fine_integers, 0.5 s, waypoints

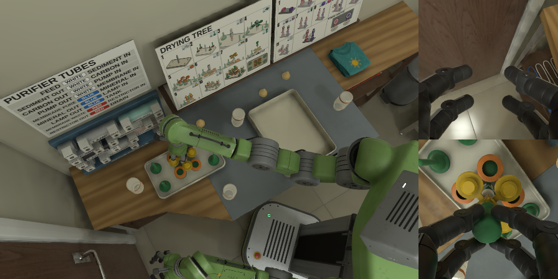R 661 -124 224, 0 0 -100, 17 -99 0, 5, tips 20 -10 146, 18 11 146, -18 8 145, -18 -10 146. L 588 310 182, 58 29 -77, 44 -90 0, 32, tips 18 24 147, 18 -24 147, -18 -24 146, -18 24 146. Base. Camera 430 169 1397, 12 -31 -95, -94 -34 -1
66114,-12352,22400,-31280,-2657,-36,504,2008,-1037,14630,1842,1067,14624,-1842,785,14516,-1842,-1012,14613,58772,31024,18215,-27398,-6352,-9966,3246,1842,2403,14677,1842,-2443,14664,-1842,-2377,14613,-1842,2427,14644,0,0,0

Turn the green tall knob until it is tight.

65979,-12366,22533,-31185,-3720,-25,3449,1900,-2573,14684,1842,2551,14684,-1842,2479,14631,-1842,-2492,14625,58684,30994,18285,-27400,-6355,-9974,3251,1842,2410,14675,1842,-2452,14659,-1842,-2393,14612,-1842,2437,14639,2,-15,4
